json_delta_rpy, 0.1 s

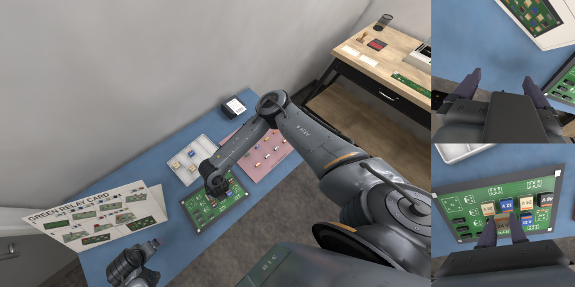R 293 -111 943, 1 0 -100, -3 -100 0, 30. L 275 250 960, 0 0 -100, 17 -99 0, 94. Base. Camera 209 -38 1739, 34 -27 -90, -61 -79 0

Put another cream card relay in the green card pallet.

{"right": {"position": {"x": -7.6, "y": -3.0, "z": -9.8}, "rotation": {"roll": 0.1, "pitch": 0.0, "yaw": -0.4}, "grip": 0.22}}
